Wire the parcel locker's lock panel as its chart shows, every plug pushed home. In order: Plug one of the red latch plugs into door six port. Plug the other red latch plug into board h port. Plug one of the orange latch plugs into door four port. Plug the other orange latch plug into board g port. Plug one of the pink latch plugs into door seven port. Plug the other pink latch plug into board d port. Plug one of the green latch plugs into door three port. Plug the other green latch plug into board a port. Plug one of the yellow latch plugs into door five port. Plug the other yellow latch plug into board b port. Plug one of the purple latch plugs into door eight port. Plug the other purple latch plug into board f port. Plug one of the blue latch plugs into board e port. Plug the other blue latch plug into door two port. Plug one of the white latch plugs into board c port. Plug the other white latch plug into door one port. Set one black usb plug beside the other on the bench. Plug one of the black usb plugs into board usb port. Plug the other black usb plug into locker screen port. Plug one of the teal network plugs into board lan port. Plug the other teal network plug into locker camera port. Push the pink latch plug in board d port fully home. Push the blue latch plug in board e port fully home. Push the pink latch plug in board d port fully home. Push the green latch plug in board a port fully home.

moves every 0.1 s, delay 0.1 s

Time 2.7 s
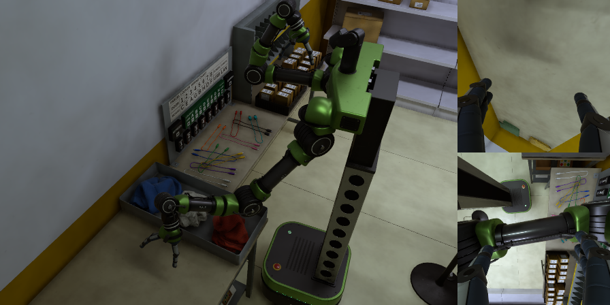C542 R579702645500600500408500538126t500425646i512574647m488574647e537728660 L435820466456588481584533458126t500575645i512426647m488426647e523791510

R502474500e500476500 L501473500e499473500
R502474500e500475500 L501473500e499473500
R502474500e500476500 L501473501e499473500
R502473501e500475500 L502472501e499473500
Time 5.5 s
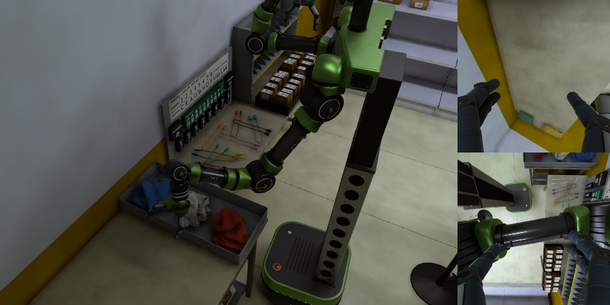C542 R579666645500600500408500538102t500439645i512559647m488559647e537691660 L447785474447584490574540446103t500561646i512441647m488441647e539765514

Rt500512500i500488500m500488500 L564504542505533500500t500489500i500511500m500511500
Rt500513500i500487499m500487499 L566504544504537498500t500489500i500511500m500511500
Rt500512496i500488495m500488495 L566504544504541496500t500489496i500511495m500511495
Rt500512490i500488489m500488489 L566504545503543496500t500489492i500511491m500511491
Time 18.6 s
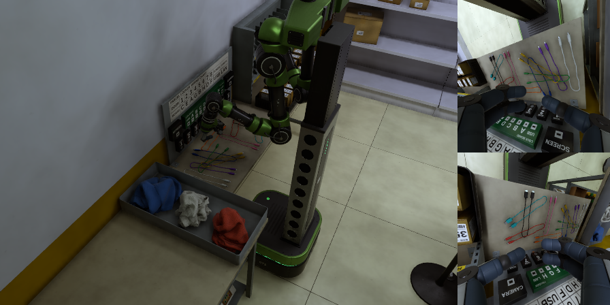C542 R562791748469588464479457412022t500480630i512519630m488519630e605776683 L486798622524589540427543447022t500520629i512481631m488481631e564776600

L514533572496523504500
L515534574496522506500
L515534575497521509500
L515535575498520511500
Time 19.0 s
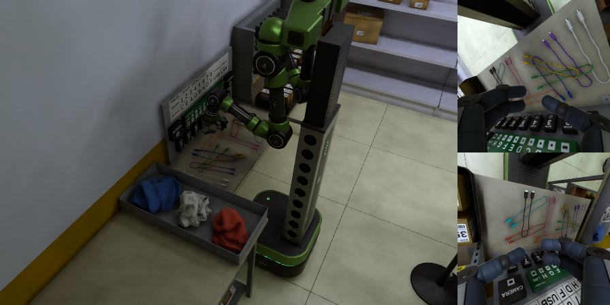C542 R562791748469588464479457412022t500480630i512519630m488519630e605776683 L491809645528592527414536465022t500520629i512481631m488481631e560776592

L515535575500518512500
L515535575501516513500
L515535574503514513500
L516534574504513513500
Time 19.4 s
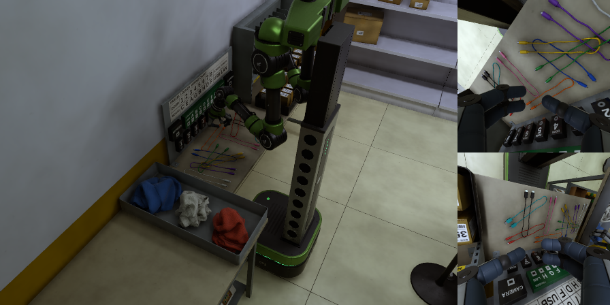C542 R562791748469588464479457412022t500480630i512519630m488519630e605776683 L495821669520596521404524482022t500520629i512481631m488481631e552777592

L516534574504512512500
L516534574504511511500
L515535575504511510500
L515535575504510509500
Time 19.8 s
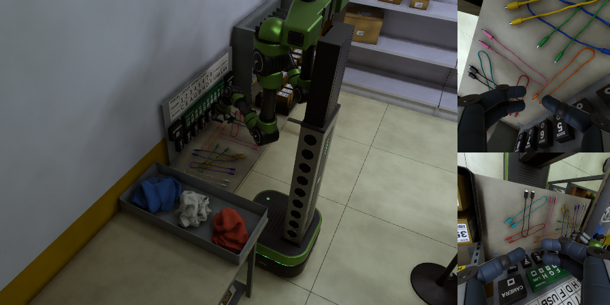C542 R562791748469588464479457412022t500480630i512519630m488519630e605776683 L500832694510597523401511496022t500520629i512481631m488481631e545778602

L514534574502509507500
L514533572501508506500
L513529566499508504500
L511526558497507503500
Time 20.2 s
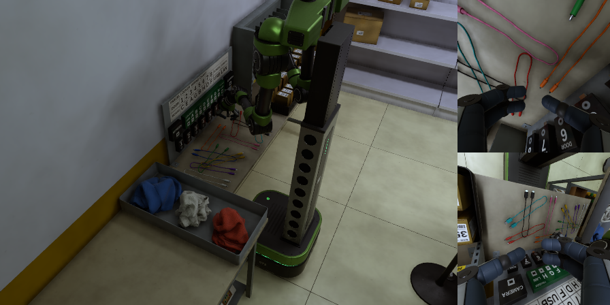C542 R562791748469588464479457412022t500480630i512519630m488519630e605776683 L504845720505597522400504507022t500520629i512481631m488481631e540776621

L508519546496505502500
L506514533496503501500
L504507519
hold
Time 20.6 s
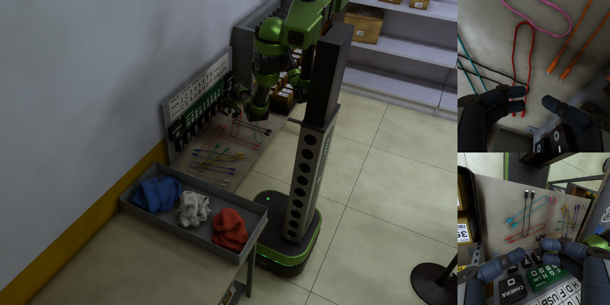C542 R563791748469588464479457412022t500480630i512519630m488519630e605776683 L506850730505598517401503510022t500520629i512481631m488481631e538771637

L501500502
hold
hold
hold
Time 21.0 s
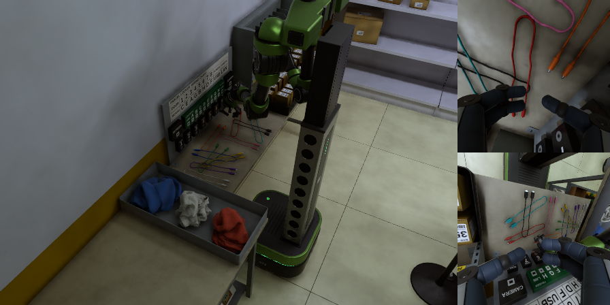C542 R563791748469588464479457412022t500480630i512519630m488519630e605776683 L506850731505598517401503510022t500520629i512481631m488481631e538771638

hold
hold
L499499499
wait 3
B500499500
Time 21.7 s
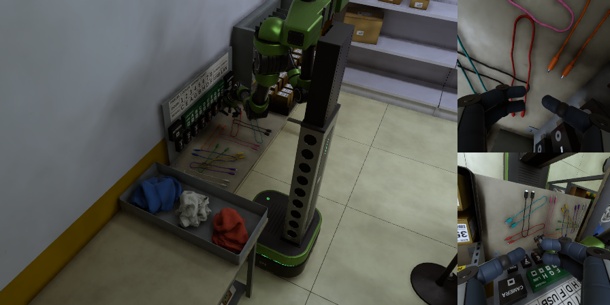C542 R563791748469588464479457412022t500480630i512519630m488519630e605776683 L506850731505598517401503510022t500520629i512481631m488481631e537771638

B500493500
B499481501
B498467501
B498456502
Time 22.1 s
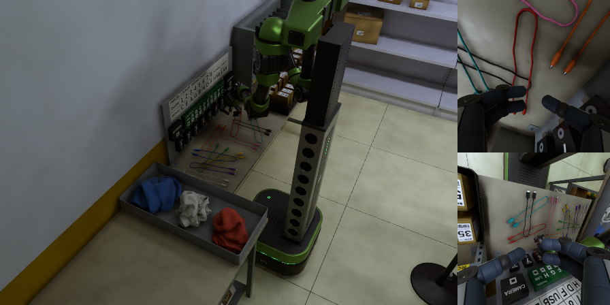C542 R565790753470588465479458412022t500480630i512519630m488519630e609776689 L509850736505598518401504510022t500520629i512481631m488481631e542771644

B498450502
B498449502
L500500499 B498452501
B498460501
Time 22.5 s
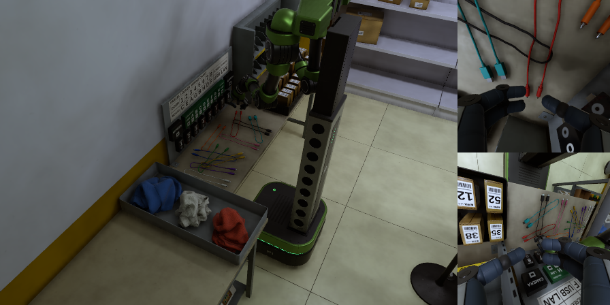C542 R578791774469588464480456412022t500480630i512519630m488519630e620776708 L521850757505598517401503510022t500520629i512481631m488481631e553771663

B499470501
B499483501
hold
hold
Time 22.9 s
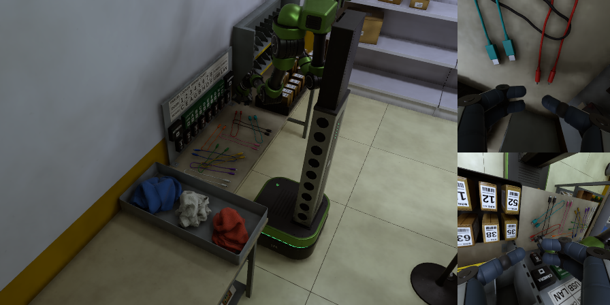C542 R582791781469588464480457412022t500480630i512519630m488519630e625776715 L525850763505598517400503509022t500520629i512481631m488481631e558771670

hold
hold
hold
hold
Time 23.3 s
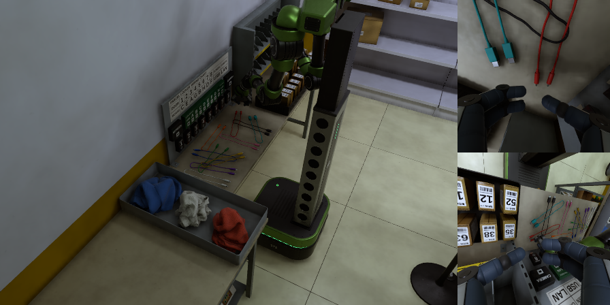C542 R581791780469588464480457412022t500480630i512519630m488519630e624776715 L525850762505598517400503509022t500520629i512481631m488481631e557771670

hold
hold
hold
L500509497
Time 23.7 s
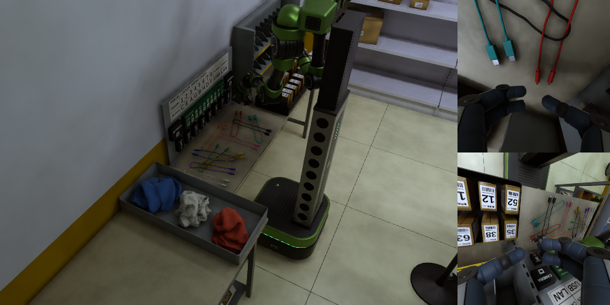C542 R581791780469588464480457412022t500480630i512519630m488519630e625776715 L525850763505598517400503509022t500520629i512481631m488481631e557771670

L500518498
L501525498
L500524499
L501517498
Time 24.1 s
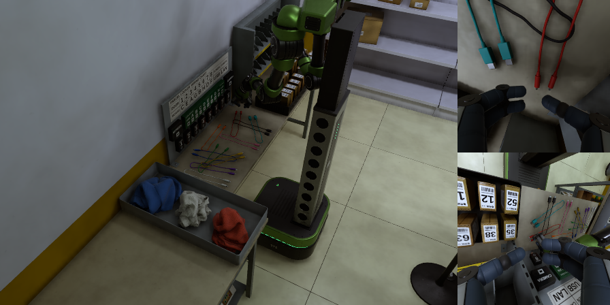C542 R581791780469588464480457412022t500480630i512519630m488519630e624776715 L525857762505598517400503509022t500520629i512481631m488481631e557770672

L500509498
hold
hold
hold
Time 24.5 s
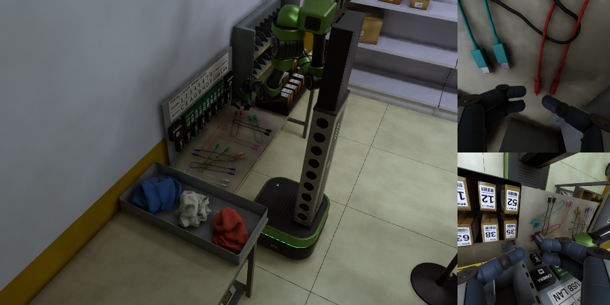C542 R581791780469588464480457412022t500480630i512519630m488519630e625776715 L525859762505598517400503509022t500520629i512481631m488481631e557769673

hold
L501507499498500500500
L502515498497499500500
L502520498496498500500
L502522498496497500500
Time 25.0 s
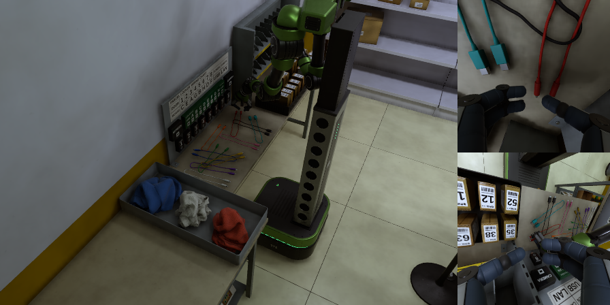C542 R581791780469588464480457412022t500480630i512519630m488519630e624776715 L525862762505599515400503509022t500520629i512481631m488481631e556767677

L501519498
L501516498
L501511498
L500507499
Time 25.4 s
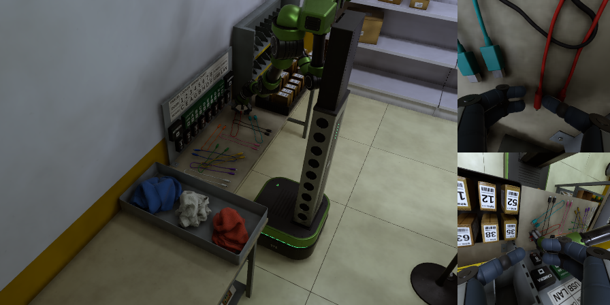C542 R581791780469588464480457412022t500480630i512519630m488519630e625776715 L525869762504599512400504506021t500520629i512481631m488481631e555763685

L496503498t500501501
L493502498
L494503498t500502502
L497503498t500503503
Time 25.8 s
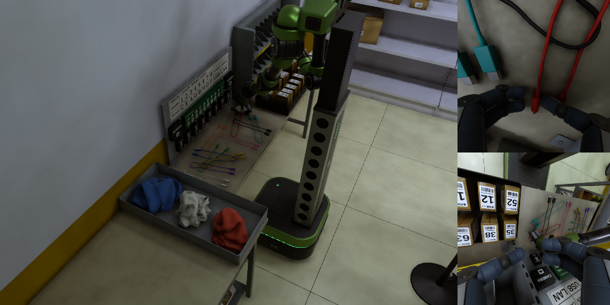C542 R582791780469588464480457412022t500480630i512519630m488519630e624776715 L524869762504599512400503506020t500518628i512481630m488481631e554761687

Lt500499503i500504501m500504500
Lt500497502m500505500
Li500504501m500505500
Lt500497501i500505500m500505500
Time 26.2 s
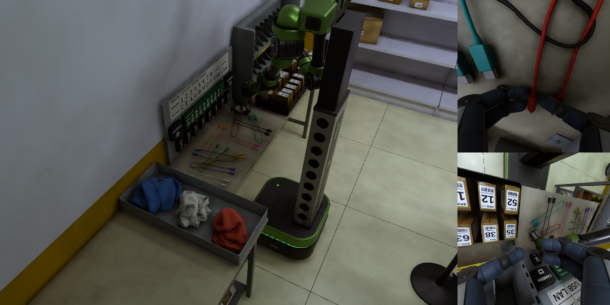C542 R581791780469588464480457412022t500480630i512519630m488519630e624776715 L523869762504599512400503506014t500515628i512484630m488484631e553761687

Lt500497501i500505500m500505500
Lt500497501m500505500
Lt500502502i500504501m500500499
Lt500500501i500501500m500502499
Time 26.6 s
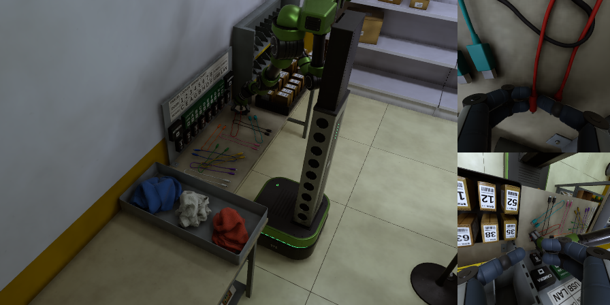C542 R581791780469588464480457412022t500480630i512519630m488519630e624776715 L523869762504599512400503506007t500512628i512488630m488488631e553761687

Lt500495498i500504498m500505497
L501503497t500491494i500506496m500509495
Lt500489494i500507496
L501500498m500509496
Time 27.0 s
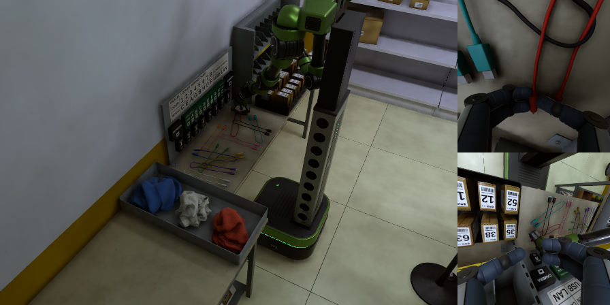C542 R581791780469588464480457412022t500480630i512519630m488519630e624776716 L524870762504599512400503506004t500511627i512490629m488490630e553761687

L500498499i500507497
L500496499
L500495499
L500492499
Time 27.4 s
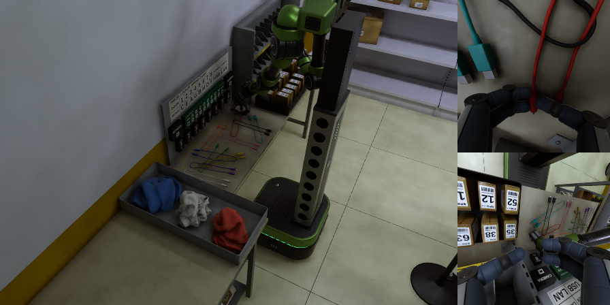C542 R581791780469588464480457412022t500480630i512519630m488519630e624776715 L524869762504599512400504506004t500510627i512489629m488490631e554761686

L500491499
L500492499
hold
hold
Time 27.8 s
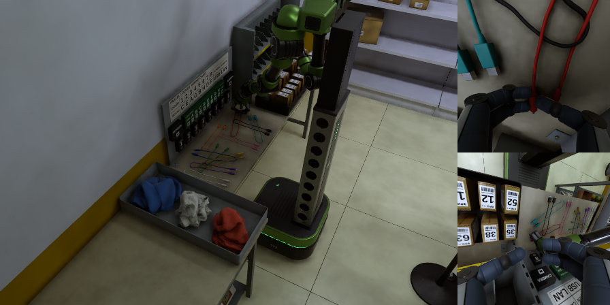C542 R581791780469588464480457412022t500480630i512519630m488519630e624776715 L524867762504599512400504506004t500510627i512489630m488490631e554763684

hold
hold
L501497499
L503491498
L505482496501500500500
